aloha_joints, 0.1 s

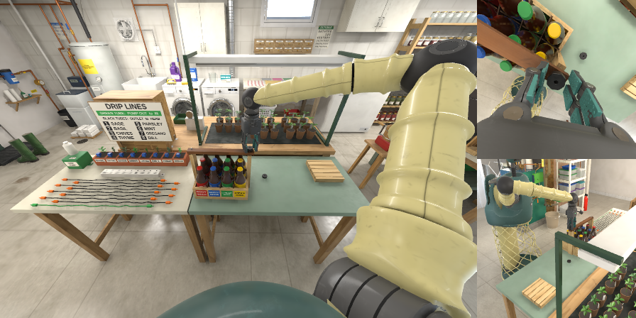R joints 142 52 33 109 -65 -71 -131, 686 -374 1076, 0 0 -100, -22 -98 0, 40. Torso joints 654. Base. Camera 128 -39 1514, 70 -34 -62, -44 -90 0
[2.486, 0.913, 0.569, 1.898, -1.134, -1.244, -2.280, 0.36, 0.654, 0.000, 0.000, 0.000]

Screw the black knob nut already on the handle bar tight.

[2.448, 0.947, 0.628, 1.900, -1.169, -1.278, -2.715, 0.00, 0.655, 0.000, 0.000, 0.000]
